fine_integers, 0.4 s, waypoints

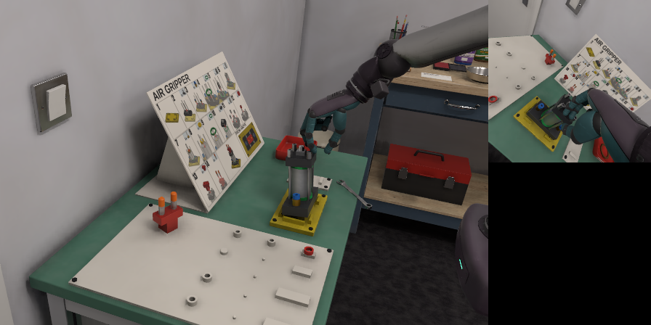R 467 -59 161, 1 1 -100, 98 18 1, 15, tips 15 33 124, 24 62 126, 7 63 126, -10 41 65, -21 39 59. Base. Camera 344 881 588, 27 -85 -46, -94 -33 6
46703,-5909,16055,-20149,-24077,-242,1481,1475,3266,12422,2383,6216,12577,663,6278,12552,-973,4131,6457,-2139,3881,5903,0,0,0

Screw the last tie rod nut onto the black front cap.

46844,-6113,17618,-20126,-24173,-176,1524,1503,3263,12419,2377,6106,12560,580,6226,12513,-974,4034,6554,-2134,3889,5872,-5,20,3
